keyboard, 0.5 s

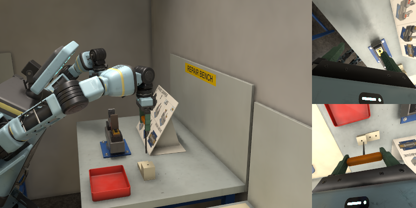R -55 443 1245, 0 100 1, -26 -1 97, 89. L -322 420 1737, 1 100 0, 86 0 -50, 110. Base. Camera 1546, -1 28 96, 100 2 0

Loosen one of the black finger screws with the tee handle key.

R> a57 r25 w81 e23 j1 x10
